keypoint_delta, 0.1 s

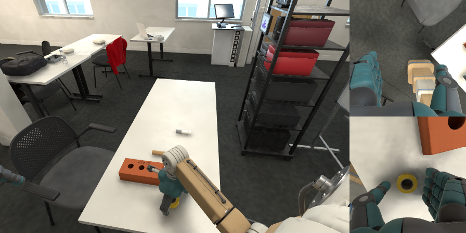R -7 741 424, -4 100 6, 40 -3 91, 95, tips 0 -63 181, 43 58 184, 14 58 184, -14 58 184, -43 58 184. L -567 489 281, 0 100 0, 81 0 59, 156, tips 0 97 180, 43 -93 183, 14 -93 183, -14 -93 183, -43 -93 183. Head -36 36. Camera 777, 0 59 81, 100 0 0

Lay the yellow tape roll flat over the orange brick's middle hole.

R500507498501500506498499498t500505500i500498500m500498500r500498500l500498500 L500500500500500500500500500 E501500
